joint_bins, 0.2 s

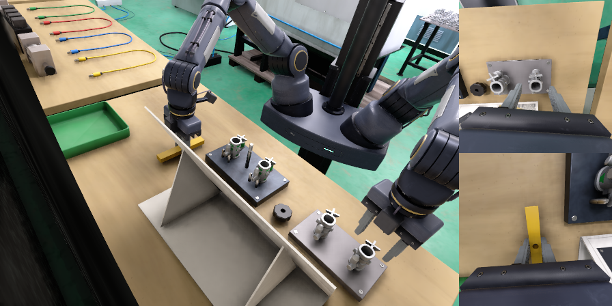R joints 19 41 21 78 -37 66 31, 551 -290 869, 0 0 -100, 31 95 0, 22. L joints -6 46 -5 56 -17 80 -20, 608 229 955, -1 0 -100, 42 91 -1, 56. Torso joints 454. Base. Camera 1045 99 1425, -67 -32 -67, -52 85 11

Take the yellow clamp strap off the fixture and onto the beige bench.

128 129 128 127 128 128 128 1 128 128 128 128 128 128 128 129 128 128 128 128
